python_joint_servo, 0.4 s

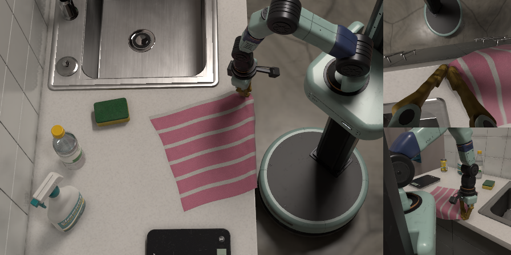R joints 58 48 114 2 22 8, 198 -216 924, -2 6 -100, 93 38 0, 1. Torso joints 847. Camera 851 311 2579, -26 -31 -92, -70 71 -4
arm.servo_j([1.011, 0.843, 1.990, 0.034, 0.377, 0.141])
arm.gripper.move(0.001)
torso.move(0.847)

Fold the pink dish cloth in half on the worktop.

arm.servo_j([0.964, 0.764, 1.896, 0.029, 0.552, 0.193])
arm.gripper.move(0.000)
